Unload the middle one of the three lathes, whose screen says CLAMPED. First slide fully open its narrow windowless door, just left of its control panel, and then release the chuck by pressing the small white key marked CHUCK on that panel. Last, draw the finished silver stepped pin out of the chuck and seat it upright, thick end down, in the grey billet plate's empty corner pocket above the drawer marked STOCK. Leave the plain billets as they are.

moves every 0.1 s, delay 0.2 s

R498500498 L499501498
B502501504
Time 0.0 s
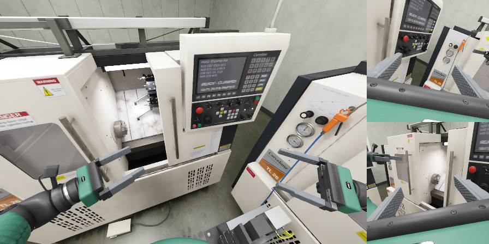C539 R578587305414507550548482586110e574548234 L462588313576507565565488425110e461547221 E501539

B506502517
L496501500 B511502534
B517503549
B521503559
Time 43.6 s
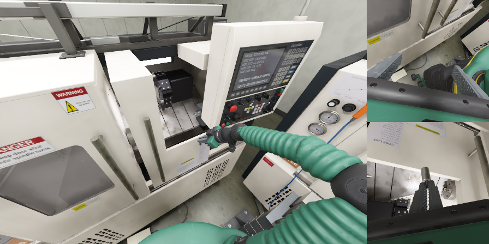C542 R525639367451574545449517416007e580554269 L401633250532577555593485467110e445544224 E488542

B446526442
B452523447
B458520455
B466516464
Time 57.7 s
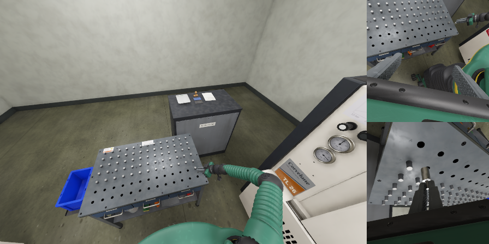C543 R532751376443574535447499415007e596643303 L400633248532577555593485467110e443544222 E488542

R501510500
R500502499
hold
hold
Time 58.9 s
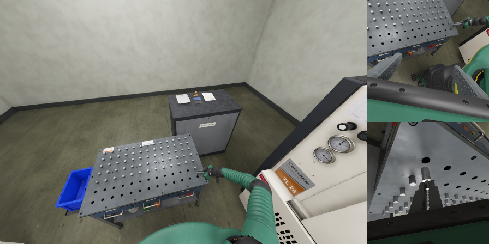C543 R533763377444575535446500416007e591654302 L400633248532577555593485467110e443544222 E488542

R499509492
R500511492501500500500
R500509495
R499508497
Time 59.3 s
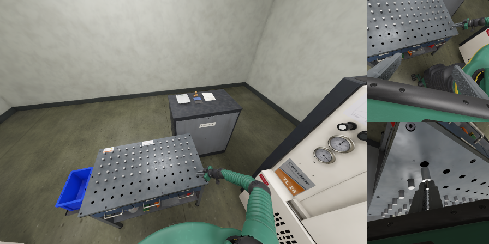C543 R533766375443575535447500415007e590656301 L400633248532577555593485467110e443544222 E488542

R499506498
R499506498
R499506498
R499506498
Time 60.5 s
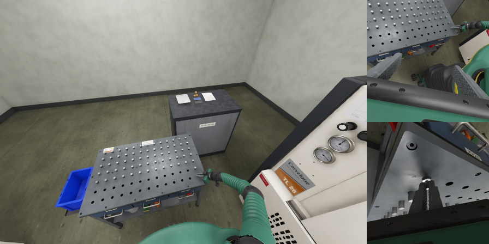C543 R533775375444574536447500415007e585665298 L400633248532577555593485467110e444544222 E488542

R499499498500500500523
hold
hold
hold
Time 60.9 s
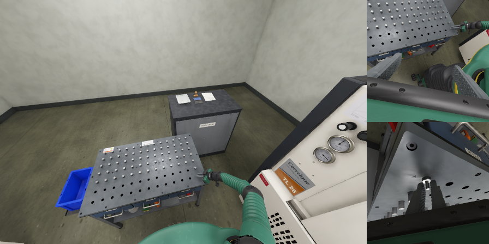C543 R533775375443574536447500415021e585665299 L400633248532577555593485467110e444544222 E488542

R500492498
R502482497
R504473495
R506466494e519469506
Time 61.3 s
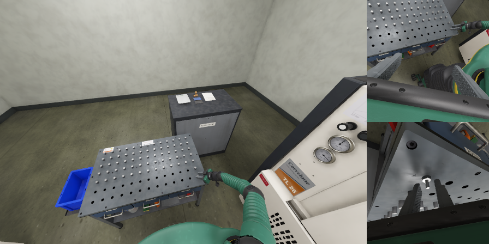C543 R533774375443574536447500415030e586665298 L400633248532577555593485467110e444544222 E488542

R508461492e521464505
R510457491e522463501
R511454490e522462496
R513452490
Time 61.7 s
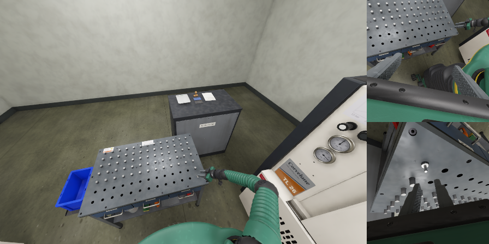C543 R537759372444574536446500416030e595651300 L400633248532577555593485467110e443544222 E488542

R513453489
R512456490
R510463491
R507472494
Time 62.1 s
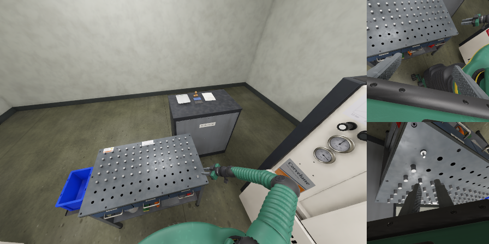C543 R543741368444575536446501416030e605633297 L400633248532577555593485467110e443544222 E488542

R503483496
R500492498
hold
hold
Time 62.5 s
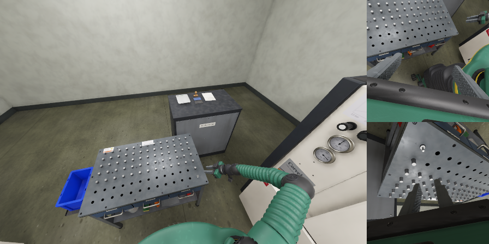C543 R546731367444574536446500416030e609622294 L400633248532577555593485467110e443544222 E488542

hold
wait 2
R499500498
hold
hold
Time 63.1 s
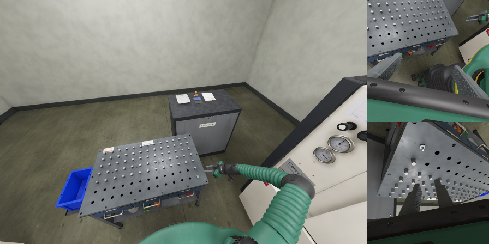C543 R545731367443574536447500415030e609622294 L400633248532577555593485467110e443544222 E488542

hold
hold
hold
hold
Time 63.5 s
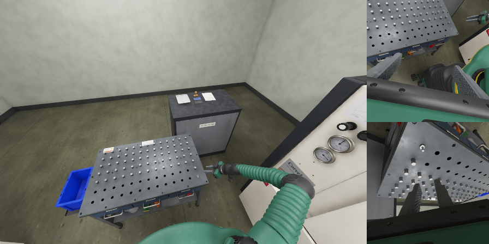C543 R545731367443574536447500415030e609622294 L400633248532577555593485467110e443544222 E488542

hold
hold
hold
hold
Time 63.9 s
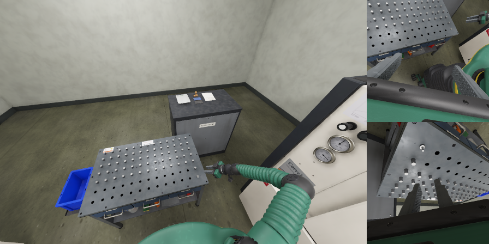C543 R545731367443574536447500415030e609622294 L400633248532577555593485467110e443544222 E488542

done
